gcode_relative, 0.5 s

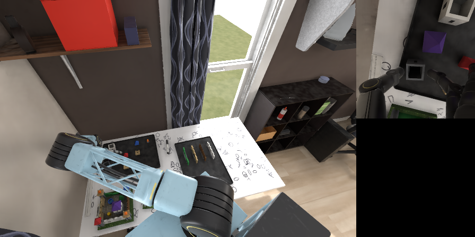R 803 211 55, 0 0 -100, -14 -99 0, 58, tips 0 -42 176, 30 124 157, 0 39 178, -30 124 157. Base. Camera 4 154 1161, 55 -43 -72, -62 -79 0

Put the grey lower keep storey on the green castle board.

G91 G1 X-0.2 Y-0.4 Z-7.0 A0.0 B0.0 C0.0 S57.0
